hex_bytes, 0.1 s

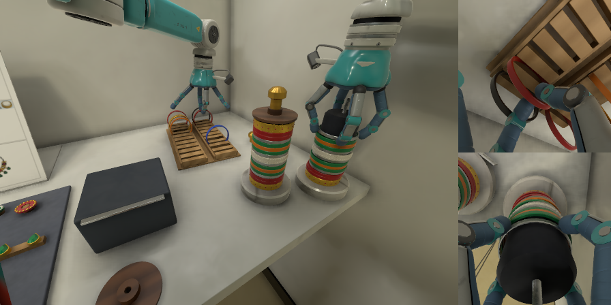R 197 133 297, 0 100 0, 95 0 -31, 62, tips 0 -37 123, 38 0 123, 0 38 123, -38 0 123. L -90 191 590, -9 100 -4, 40 0 -92, 7, tips 0 10 123, 92 0 112, 0 -10 123, -96 0 109. Base. Head 34 31. Camera 1064, 0 52 85, 100 0 0

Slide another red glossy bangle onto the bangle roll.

8008008008008008007C88007F280080E8008008008128037F1800801800800800800800800FFF8007E180180080080080081B804800800800800800800800800
